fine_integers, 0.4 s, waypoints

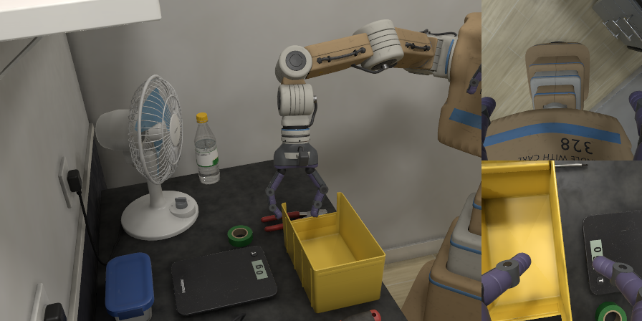R 584 -372 919, 34 17 -92, 59 -80 7, 60, tips 0 -38 146, 0 38 146. L 281 -41 1123, 0 0 -100, 0 -100 0, 126, tips 0 75 146, 0 -74 147. Camera 1346 39 1565, -70 -50 -51, -54 84 -8
58424,-37228,91851,-28732,-9652,-5958,5993,0,-3834,14577,0,3819,14617,28118,-4062,112334,-31395,-4,30,12610,0,7457,14601,0,-7406,14654

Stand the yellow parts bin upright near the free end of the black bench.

59867,-36303,90451,-28100,-11534,-6740,6000,0,-3818,14584,0,3850,14621,28072,-4054,112337,-31400,0,32,12610,0,7457,14601,0,-7406,14654
